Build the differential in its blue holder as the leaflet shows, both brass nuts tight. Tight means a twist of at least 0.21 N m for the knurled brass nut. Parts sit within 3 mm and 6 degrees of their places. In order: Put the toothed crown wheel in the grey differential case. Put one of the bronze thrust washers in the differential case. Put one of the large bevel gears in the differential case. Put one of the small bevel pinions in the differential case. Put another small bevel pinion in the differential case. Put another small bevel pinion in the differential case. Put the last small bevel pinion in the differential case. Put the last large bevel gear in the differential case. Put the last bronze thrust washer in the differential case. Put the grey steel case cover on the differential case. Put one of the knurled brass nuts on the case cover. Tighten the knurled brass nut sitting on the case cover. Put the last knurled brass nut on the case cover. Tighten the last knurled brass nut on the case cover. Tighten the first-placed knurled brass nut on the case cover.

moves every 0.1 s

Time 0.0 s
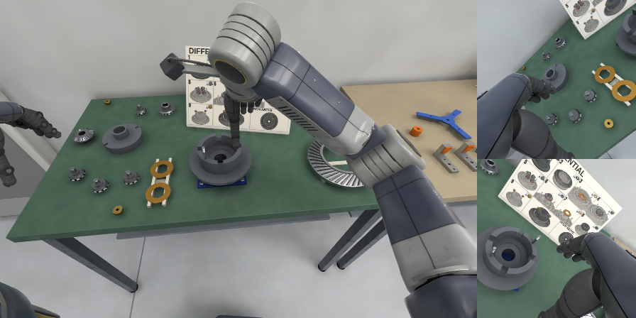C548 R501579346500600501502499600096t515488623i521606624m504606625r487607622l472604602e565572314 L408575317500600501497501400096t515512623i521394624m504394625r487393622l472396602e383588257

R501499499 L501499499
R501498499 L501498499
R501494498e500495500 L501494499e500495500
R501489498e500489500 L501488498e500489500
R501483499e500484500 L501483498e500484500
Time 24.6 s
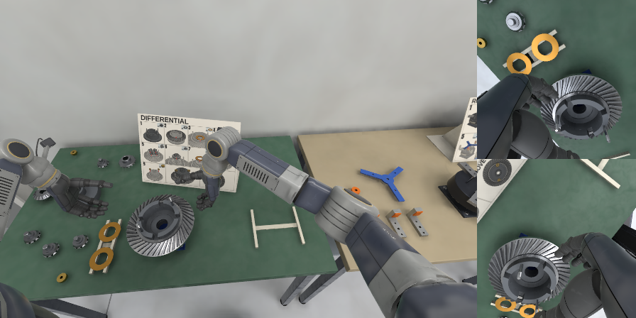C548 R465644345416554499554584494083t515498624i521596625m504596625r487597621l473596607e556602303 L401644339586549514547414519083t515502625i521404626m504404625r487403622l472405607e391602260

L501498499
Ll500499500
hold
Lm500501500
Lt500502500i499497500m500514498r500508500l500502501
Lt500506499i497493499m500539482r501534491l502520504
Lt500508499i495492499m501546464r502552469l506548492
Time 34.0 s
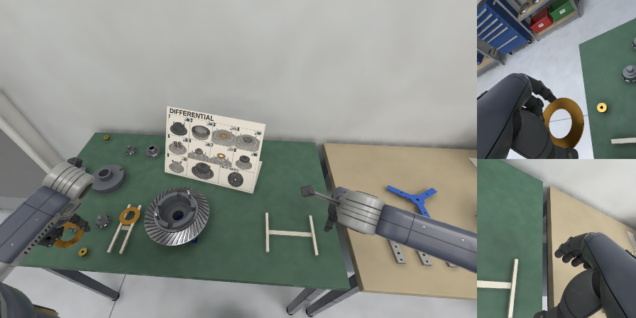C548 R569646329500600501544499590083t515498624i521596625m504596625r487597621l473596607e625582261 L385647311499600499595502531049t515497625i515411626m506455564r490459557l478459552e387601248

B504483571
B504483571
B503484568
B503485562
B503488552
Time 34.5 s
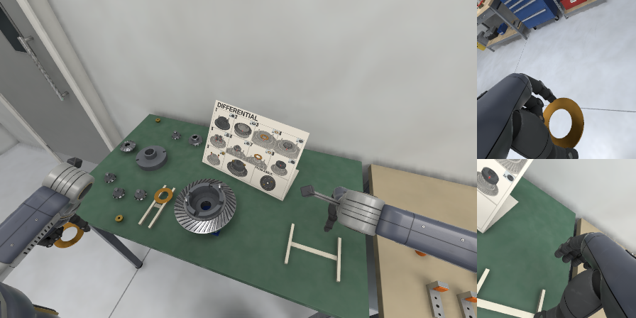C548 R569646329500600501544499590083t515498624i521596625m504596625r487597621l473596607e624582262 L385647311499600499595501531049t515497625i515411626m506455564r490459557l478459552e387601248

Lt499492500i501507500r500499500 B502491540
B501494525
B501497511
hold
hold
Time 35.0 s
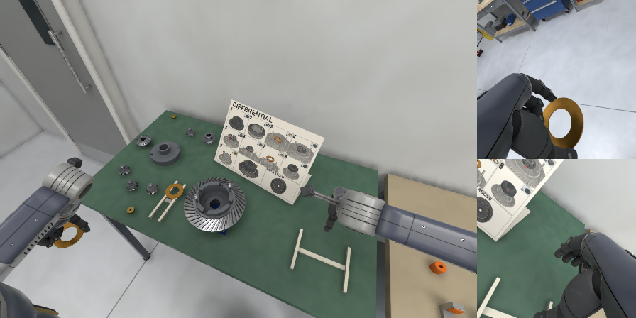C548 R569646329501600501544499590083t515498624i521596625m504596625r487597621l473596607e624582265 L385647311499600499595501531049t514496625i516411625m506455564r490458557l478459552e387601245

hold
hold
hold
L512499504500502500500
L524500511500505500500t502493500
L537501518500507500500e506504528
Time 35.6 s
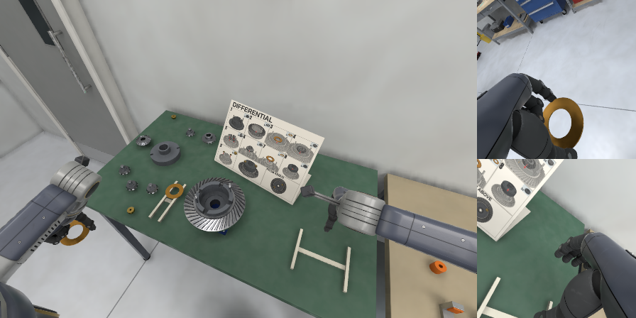C548 R569646329501600501544499590083t515498624i521596625m504596625r487597621l473596607e625582265 L390647314499600499596501528049t514496625i516411625m506455564r490458557l478459552e388602249

L546501522500509500500e505497538
L550501524500510500500e505491544
L549501525500510500500e508490546
L549501523500510500500e513491546
L549501522501510500500e517492544
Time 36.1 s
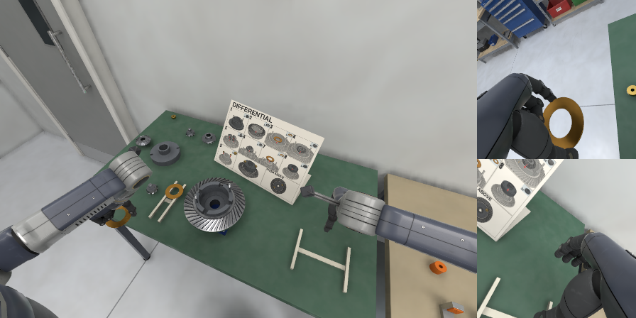C548 R569647329500600501544499590083t515498624i521596625m504596625r487597621l473596607e624582264 L416648327498600499599502510049t516497624i516411625m506455564r490458557l478459552e392599272

L550501523501511499500e521489545
L551501525500511499500e524480549
L551501525500510499500e528472551
L549501524500510500500e532469548
L549500524500510500500e537477540
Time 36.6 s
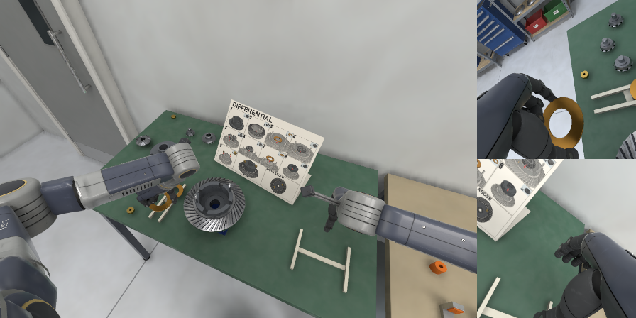C548 R569646328500600501544499590083t515498624i521596625m504596625r487597621l473596607e624582264 L443649342498600499600502491049t516497624i516411625m506455564r490458557l478459552e406587298

L550499524500511499500e541487532
L550499523501511499500e542494525
L549500522501510499500e544498521
L548503523500510499500e544499517
L545509521500510500500e544501513
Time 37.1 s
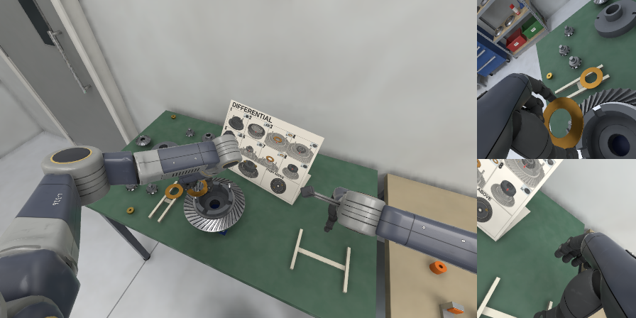C548 R569646328500600501544499590083t515498624i521596625m504596625r487597621l473596607e624582264 L470650355498600499596501471049t516497624i516411625m506455564r490458557l478459552e429583312

L531525514501507500500e535509505
L514540507e523518498
L503539501501501499500e512518495
L498528498
L497514498
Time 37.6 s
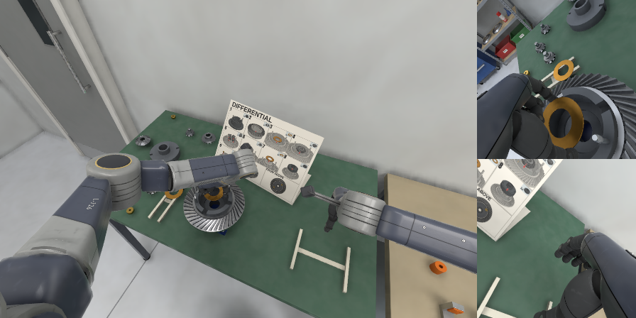C548 R569646328500600501544499590083t515498624i521596625m504596625r487597621l473596607e624582264 L479667360498600500594502465049t516497624i516411625m506455564r490458557l478459552e441590312

hold
L499500499
hold
hold
hold
hold
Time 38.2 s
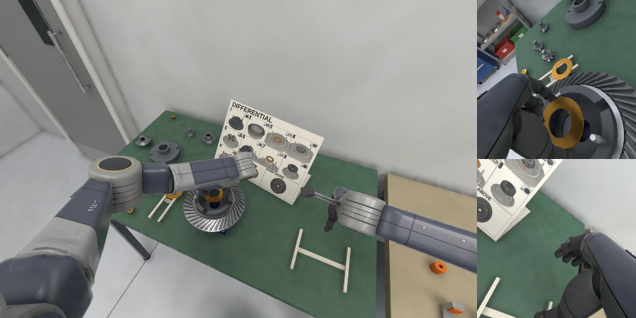C548 R569646328500600501544499590083t515498624i521596625m504596625r487597621l473596607e624582264 L479668360498600500594501465049t516497624i516411625m506455564r490458557l478459552e441591312

L498499498t499493500
hold
hold
L499500499
hold
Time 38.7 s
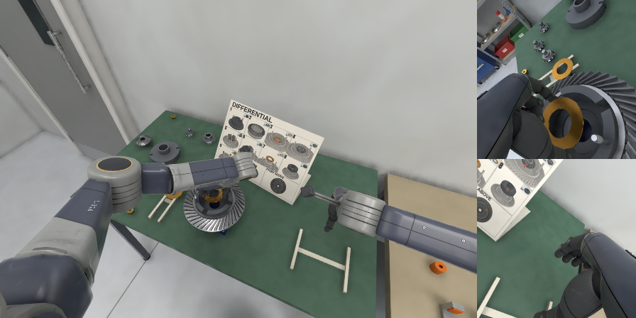C548 R569646328500600501544499590083t515498624i521596625m504596625r487597621l473596607e624582264 L479668360498600500594501465049t515497624i516411625m506455564r490458557l478459552e441591312

L499504499
L498512499
L497519498
L497521498
L497520498
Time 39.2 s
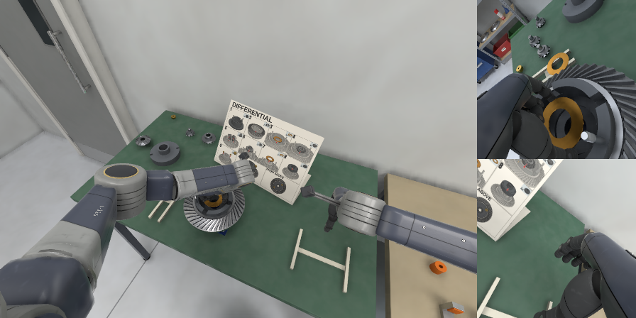C548 R569646328500600501544499590083t515498624i521596625m504596625r487597621l473596607e624582264 L478677359498600500594501465049t515497624i516411625m506455564r490458557l478459552e443595310

L498518498
L499515498e509505499
L500513498t501493501
L499509499
hold
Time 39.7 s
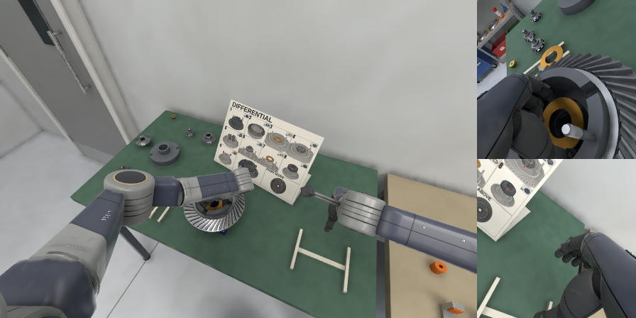C548 R569646328500600501544499590083t515498624i521596625m504596625r487597621l473596607e624582264 L478684359498600500594502465049t515497625i515411625m506455564r490458557l478459552e446598309

hold
L500501500
L501502500
hold
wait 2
Lt502496500i500503500
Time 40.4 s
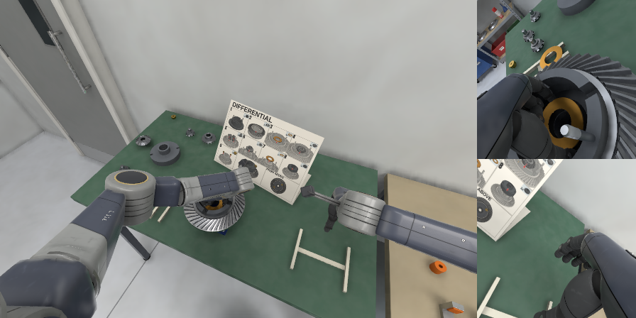C548 R569646329500600501544499590083t515498624i521596625m504596625r487597621l473596607e624582265 L478684360498600500594501465049t514497625i515411625m506455564r490458557l478459552e446598309

Lt501500500i501500500
Lt500502500i500498500
Lt500503500i500497500
L500502499t500504500i500497500
hold
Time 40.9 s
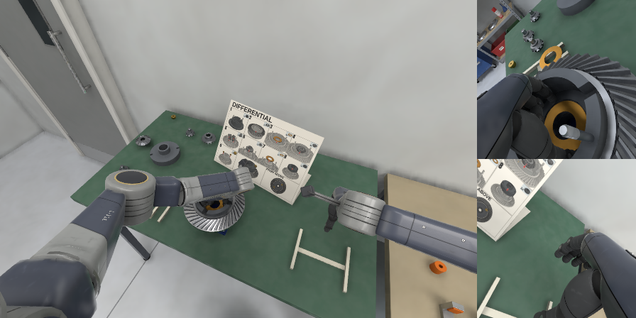C548 R569646329500600501544499590083t515498624i521596625m504596625r487597621l473596607e624582265 L478684360499600500594501465052t514498625i515408625m506455564r490458557l478459552e446598309

L500500499t500504500i500497500
L499498499
L499491499
L499482499
L500472499t501503500
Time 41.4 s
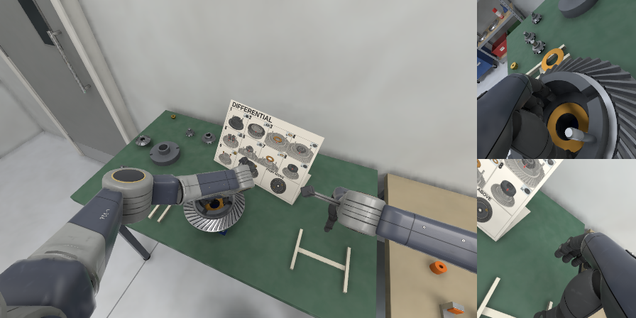C548 R569646328500600501544499590083t515498624i521596625m504596625r487597621l473596607e624582264 L478680360498600500594502465056t514501625i515406625m506455564r490458557l478459552e445596310

L500466498e490483507
L499462499t501500500i500499500m500501503r500500502l500500502
L498462500t500497500m500501504r500502503
L499468499t500498500m500500506r500502504l501503503
L499477499m500500506r500502504l500501503
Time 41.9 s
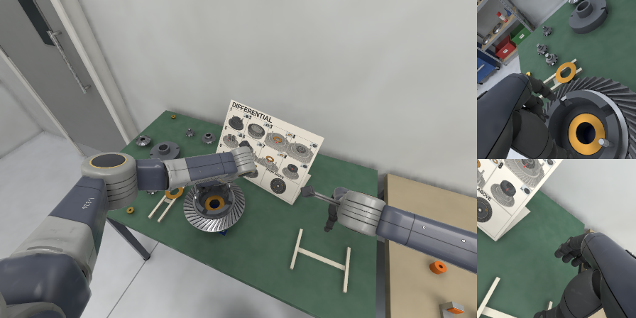C548 R569646328500600501544499590083t515498624i521596625m504596625r487597621l473596607e624582264 L479662360499600500594501465056t515501625i515405625m506456568r490459560l478459554e439588313

L499488499i500501500m500500505l500500503
Lr500500502l500500503
L499499499m500500502r500500502
Lr500500502
Lr500500502l501500501
Re497517492 Ll501500501
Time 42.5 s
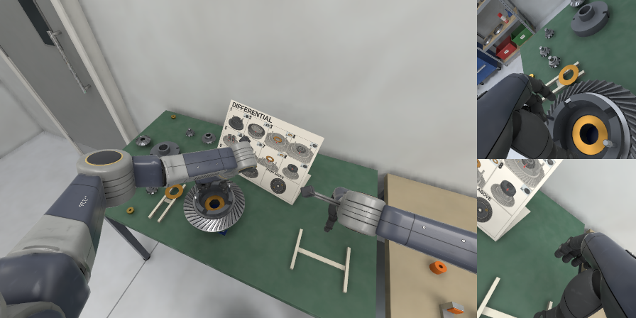C548 R569646328500600501544499590083t515498624i521596625m504596625r487597621l473596607e624582264 L479659360498600500594501465055t515501625i515405625m506456574r490460565l478460558e438587313

Re493534484
Re489540481
Re486539481
Re483537482
Re480536483
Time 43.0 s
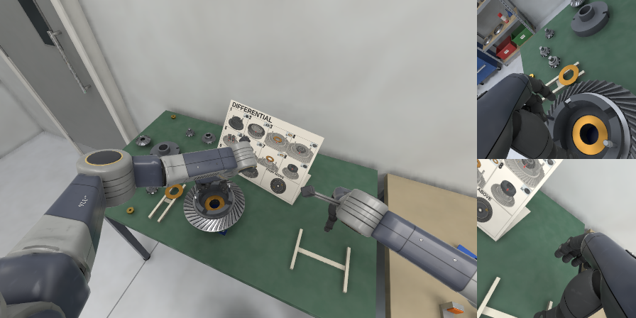C548 R569646328500600501544499590083t515498624i521596625m504596625r487597621l473596607e618601254 L478659360498600500594501465055t515501625i515405625m506456574r490460566l479461559e438587313

Re477535484
Re475534485
Re472532487
Re470530488
Re468527489
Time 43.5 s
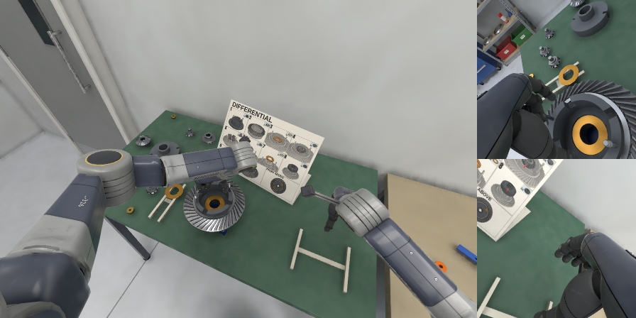C548 R569646328500600501544499590083t515498624i521596625m504596625r487597621l473596607e604619245 L479658360498600500594501465055t515501625i515405625m506456574r490460566l479461559e438587313

Re466525490
Re464523491
Re470517494
hold
hold
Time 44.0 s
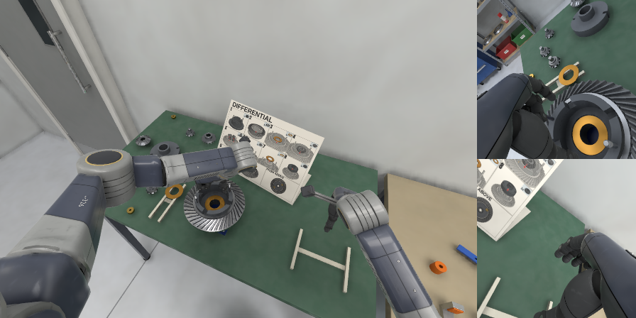C548 R569646328500600501544499590083t515498624i521596625m504596625r487597621l473596607e589629241 L479659360499600500594501465055t515501625i515405625m506456574r490460566l479461559e438587313

hold
R509495497500501500500 L498488499t501508499i500492500e498491503
R521490496500503500500 L494477499500502500500
R534485494500505500500 L478478499500506500500
R542482492500506500500 L461485499500509500500t500502500
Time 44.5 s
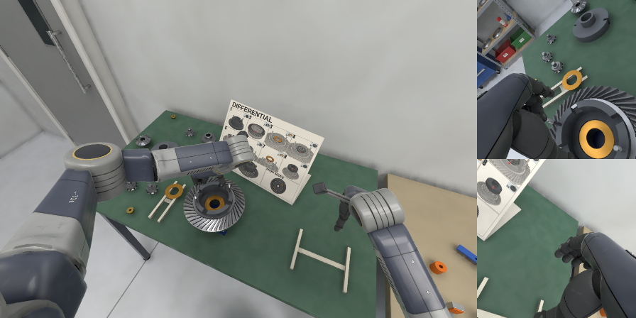C548 R578643327500600500548500588083t515498624i521596625m504596625r487597621l473596607e591628239 L474652360498600500592502461067t515509624i515398625m506456574r490460566l479461559e432583313

R545478492501507500500 L449493500500512500500e449489485
R545476493501507500500 L445498499500513500500e448488480
R546477493500507499500 L444500499500514500500e449488475
R547479493500508499500 L445500500500514500500e452488471
R546480493500507500500 L446499500500513500500e457487469
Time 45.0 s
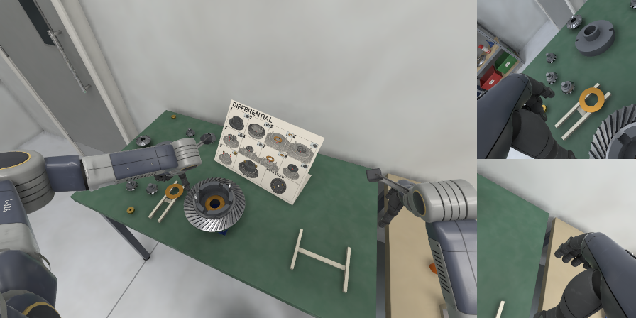C548 R604631325501600501559499581083t515498624i521596625m504596625r487597621l473596607e601622237 L446650360498600500580502440067t515509624i515399625m506456574r490460566l479461559e405577301

R543480493500507500500 L446499500500513500500e461488466
R534484494500505500500 L448500500500513500500e466488466
R524489495500504500500 L452500500500512500500e473489469
R512494497 L461500500500510500500
R504498499 L472501500500507500500
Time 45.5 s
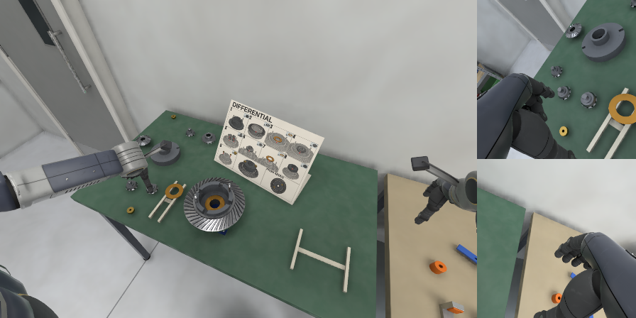C548 R620624323500600501566499575083t515498624i521596625m504596625r487597621l473596607e608616238 L420650360498600500564501423067t515509624i515399625m506456574r490460566l479461559e388571283

L486501500
hold
R500500499
hold
hold
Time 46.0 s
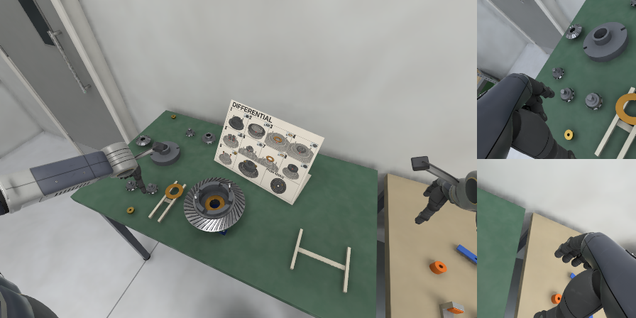C548 R620624323500600501566499575083t515498624i521596625m504596625r487597621l473596607e607616237 L416651360498600500562501422067t515509624i515399625m506456574r490460566l479461559e386570281

hold
R499499498 L500499498
R498500499 L501499499
hold
hold
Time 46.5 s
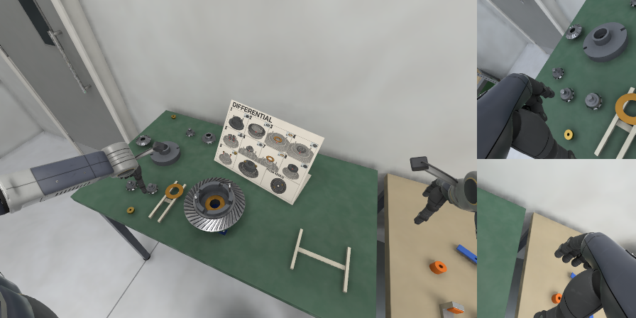C548 R619624323500600501566499575083t515498624i521596625m504596625r487597621l473596607e607617237 L416651360498600500562501422067t515509624i515399625m506456574r490460566l479461559e387570281

hold
R500499498 B501502499
B503507497
B507515493
B511523489
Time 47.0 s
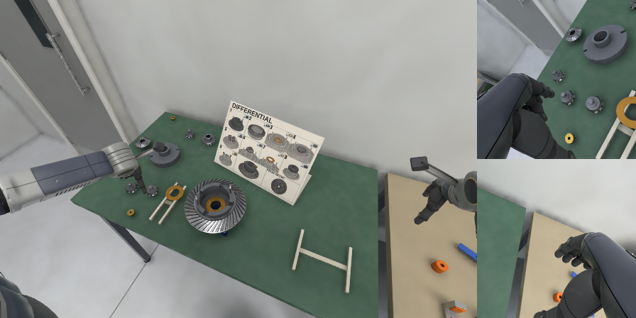C548 R619624323500600501566499575083t515498624i521596625m504596625r487597621l473596607e607617238 L416650361498600501562502422067t515509624i515399625m506456574r490460566l479461559e386570281

R495498501500500499500 B515531485
B519538482
R497499500 B522544479
B525549476
B527553474
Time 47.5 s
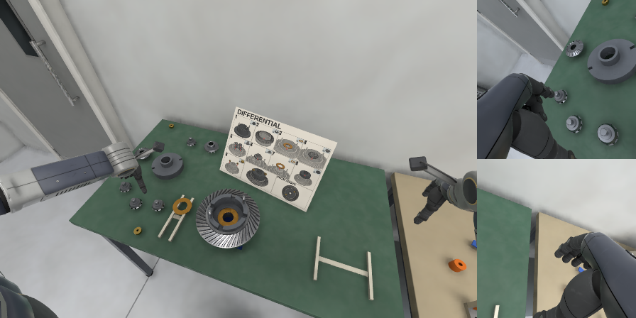C548 R619624323501600501566499575083t515498624i521596625m504596625r487597621l473596607e610617237 L416651360498600500562501422067t515509624i515399625m506456574r490460566l479461559e389571279

B529557472
L499500499 B530560471
B531562470
B531562470
B531562470
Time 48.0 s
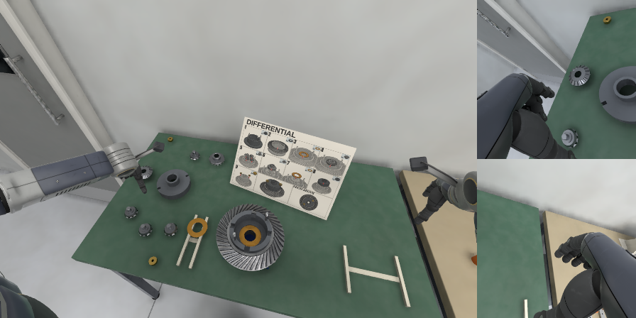C548 R619624323501600501566499575083t515498624i521596625m504596625r487597621l473596607e611617237 L417651360499600500562501422067t515509624i515399625m506456574r490460566l479460559e390570278

B531560471
B530558472
B528554473
B525550475
B522545478
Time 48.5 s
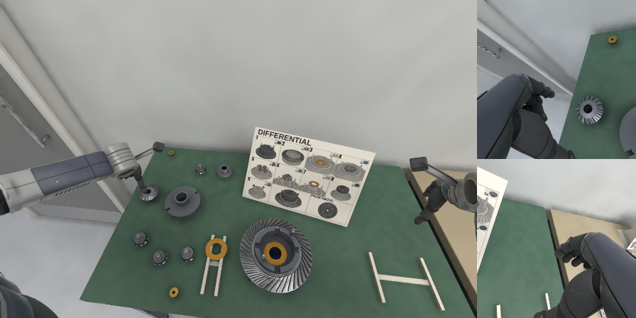C548 R620624322501600501566499575083t515498624i521596625m504596625r487597621l473596607e610617236 L417651360499600500562501422067t515509624i515399625m506456574r490460566l479460559e389570278

B519539481
B516533484
B512526488
B509518492
B505509495
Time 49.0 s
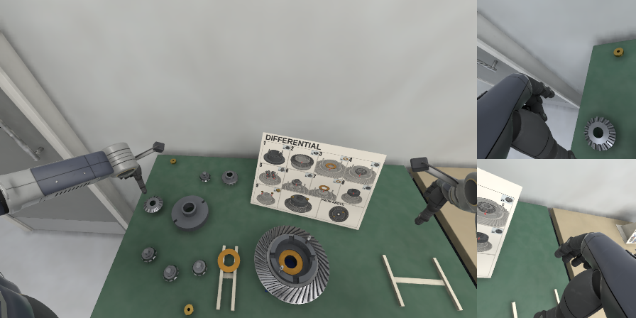C548 R620624322501600501566499575083t515498624i521596625m504596625r487597621l473596607e609617236 L417651360499600500562501422067t515509624i515399625m506456574r490460566l479461559e388570280

hold
hold
hold
hold
hold
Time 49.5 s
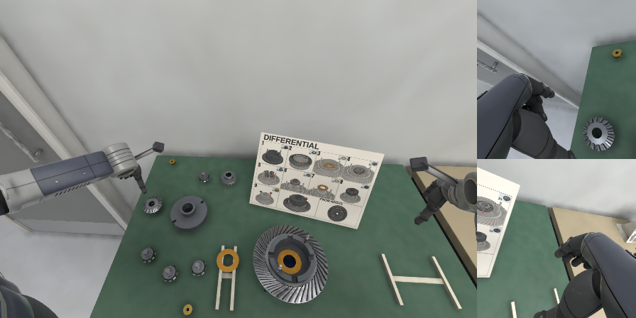C548 R619624323501600501566499575083t515498624i521596625m504596625r487597621l473596607e607617238 L416651360498600500562501422067t515509624i515399625m506456574r490460566l479461559e386570281

hold
hold
hold
hold
hold
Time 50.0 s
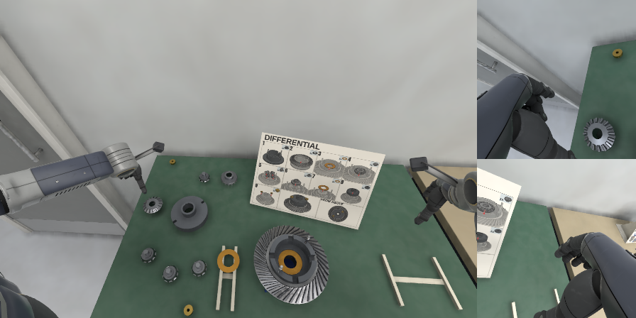C548 R619624323501600501566499575083t515498624i521596625m504596625r487597621l473596607e607617237 L416651360498600500562501422067t515509624i515399625m506456574r490460566l479461559e387570281

R500501499 L500501499
R499507499e501507501 L500507499e501508501
R499515499e501515501 L500515499e501516501
R500521499e500521501 L500521499e501522501
R501525499e497524500 L500525499e501525501
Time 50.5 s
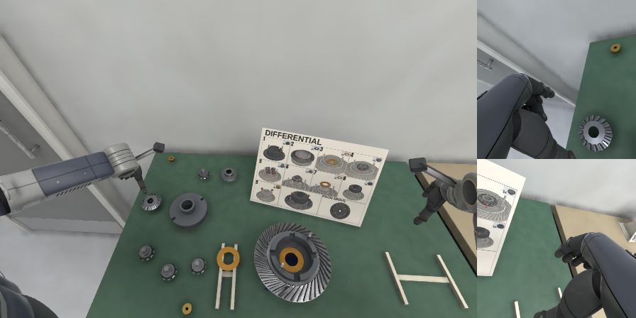C548 R619625323501600501566499575083t515498624i521596625m504596625r487597621l473596607e607616237 L417652360498600500562501422067t515509624i515399625m506456574r490460566l479460559e387570281

R500525499e498523500 L500525499e501524501
R500521499e500521500 L500521499e501522501
R500520499e500520501 L500520499e501521501
R500519498e500520501 L500519499e500520501
R499518498e502519501 L500518499e500519501
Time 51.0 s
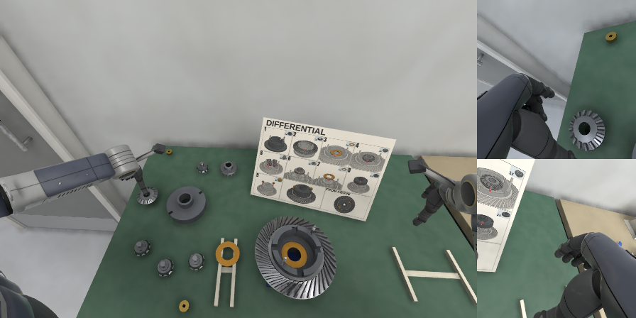C548 R619626323501600501566499575083t515498624i521596625m504596625r487597621l473596607e606617237 L417652360498600500562501422067t515509624i515399625m506456574r490460566l479461559e387571281

R499513499e505516503 L500513499e499516500
R500506499e504508503
hold
hold
hold
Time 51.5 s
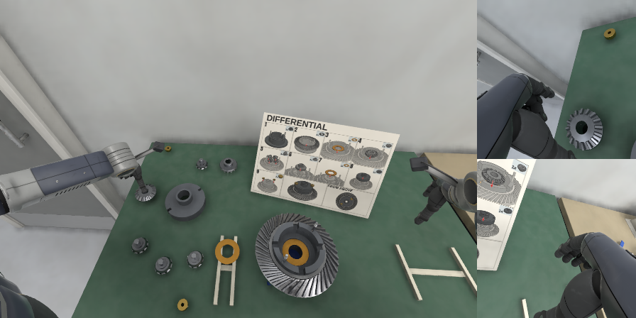C548 R619624323501600501566499575083t515498624i521596625m504596625r487597621l473596607e607617237 L416651360498600500562501422067t515509624i515399625m506456574r490460566l479460559e387570281

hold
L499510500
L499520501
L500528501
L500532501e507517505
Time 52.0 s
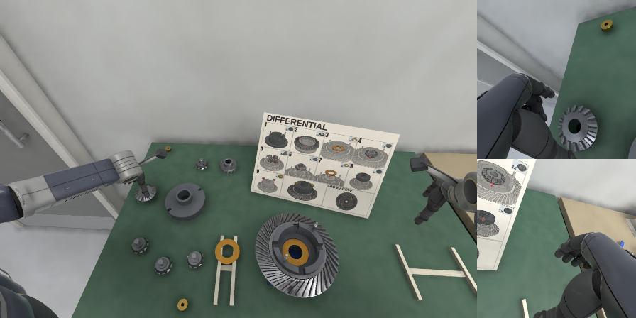C548 R619624323501600501566499575083t515498624i521596625m504596625r487597621l473596607e607617237 L416660361499600500562501422067t515509624i515399625m506456574r490460566l479461559e388576282

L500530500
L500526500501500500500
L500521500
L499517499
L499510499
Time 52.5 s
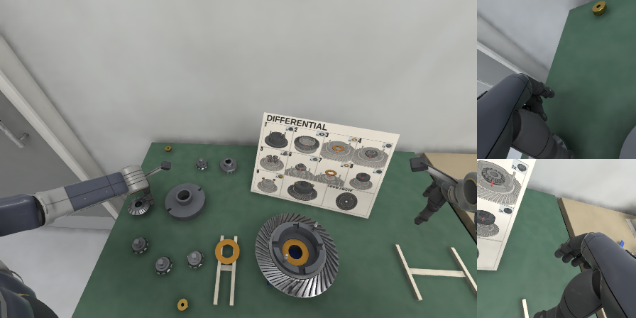C548 R619624323501600501566499575083t515498624i521596625m504596625r487597621l473596607e607617237 L416673361499600501562501422067t516509624i515399625m506456574r490460566l479460559e391584283

L499503499
hold
hold
L500489498e497491501
L500479498e495486500
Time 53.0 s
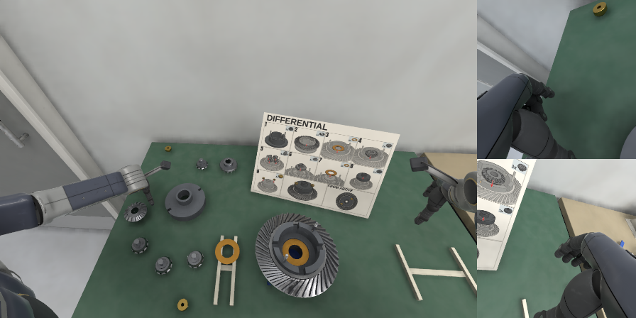C548 R619624323501600501566499575083t515498624i521596625m504596625r487597621l473596607e607617237 L416671361499600501562501422067t515509624i515399625m506456574r490460566l479460559e391583283

L499469497e493482498
L499466492500498500500e492480496
L497474480500492500500e491486491
L495485469500486500500e491496486
L493494461500483500500e491502483
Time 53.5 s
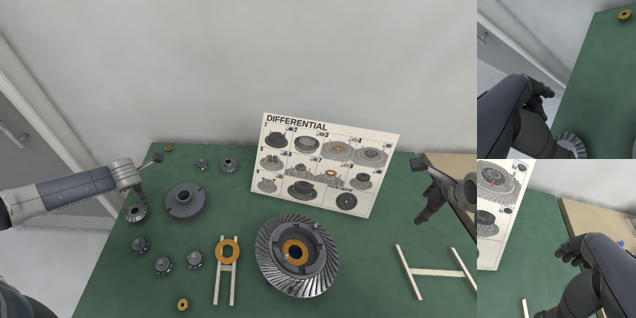C548 R619624323501600501566499575083t515498624i521596625m504596625r487597621l473596607e607617237 L415657351498600501573502432067t515509624i515399625m506456574r490460566l479461559e386576278

L493499459500483500500e492504483
L494500466499486500500
L496499477499489500500
L498500488
L500500495500498500500
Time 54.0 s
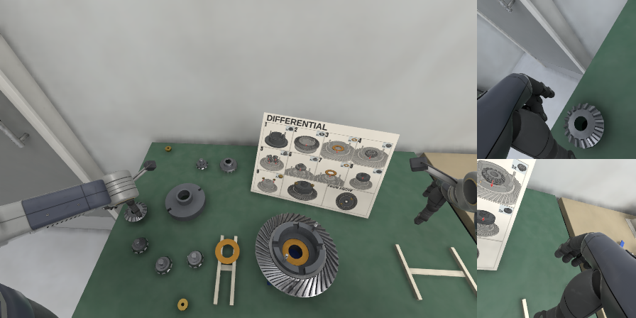C548 R619624323501600501566499575083t515498624i521596625m504596625r487597621l473596607e607617237 L412657339498600501585502447067t515509624i515399625m506456574r490460566l479460559e383578272

hold
L500500499
hold
hold
L500510503
L500520506
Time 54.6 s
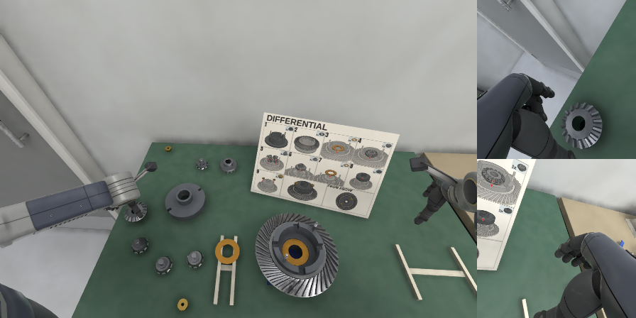C548 R619624323501600501566499575083t515498624i521596625m504596625r487597621l473596607e607617238 L413660340498600501585502448067t515509624i515399625m506456574r490460566l479460559e384579272

L500526506e507514507
L500528504e508513508
L500524502500500500500
L500519500
L500510499
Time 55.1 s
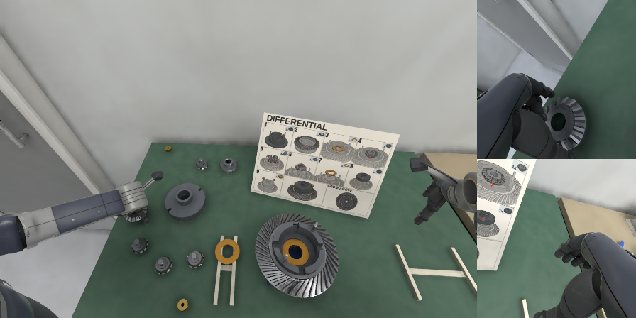C548 R619624323501600501566499575083t515498624i521596625m504596625r487597621l473596607e607617237 L412673341498600500585501447067t515509624i515399625m506456574r490460566l479460559e387586275

hold
hold
Lt500495500i500503500
Lt500487500i500511500
hold
Lt500490500
